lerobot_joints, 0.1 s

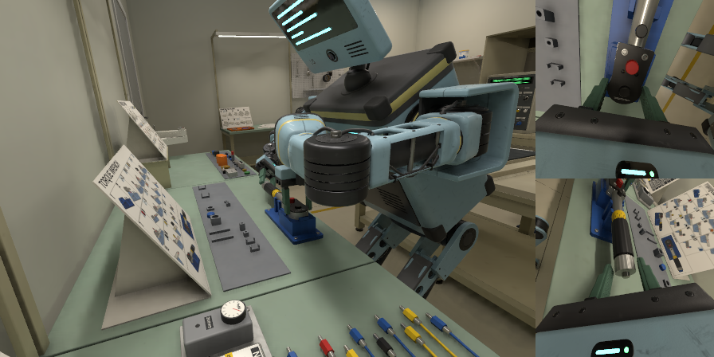R joints 118 108 -121 139 -33 25 -147, 325 -267 55, 42 82 -39, 68 0 73, 42. L joints 119 15 -87 125 88 -94 20, 330 11 71, 0 0 -100, -100 1 0, 56. Torso joints 331. Base. Camera 631 651 368, -31 -91 -28, -94 34 -6
{"right_j1.pos": 118.4, "right_j2.pos": 108.4, "right_j3.pos": -120.7, "right_j4.pos": 138.8, "right_j5.pos": -32.9, "right_j6.pos": 25.2, "right_j7.pos": -147.2, "right_grip.pos": 38, "left_j1.pos": 118.9, "left_j2.pos": 14.9, "left_j3.pos": -87.1, "left_j4.pos": 125.0, "left_j5.pos": 88.3, "left_j6.pos": -93.8, "left_j7.pos": 19.7, "left_grip.pos": 51, "t1.pos": 330.6, "forward.pos": 0.0, "left.pos": 0.0, "turn_left.pos": 0.0}

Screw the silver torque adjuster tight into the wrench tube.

{"right_j1.pos": 118.4, "right_j2.pos": 108.4, "right_j3.pos": -120.7, "right_j4.pos": 138.8, "right_j5.pos": -32.9, "right_j6.pos": 25.2, "right_j7.pos": -147.2, "right_grip.pos": 35, "left_j1.pos": 118.9, "left_j2.pos": 14.9, "left_j3.pos": -87.2, "left_j4.pos": 125.0, "left_j5.pos": 88.3, "left_j6.pos": -93.8, "left_j7.pos": 19.7, "left_grip.pos": 42, "t1.pos": 330.6, "forward.pos": 0.0, "left.pos": -0.1, "turn_left.pos": 0.0}
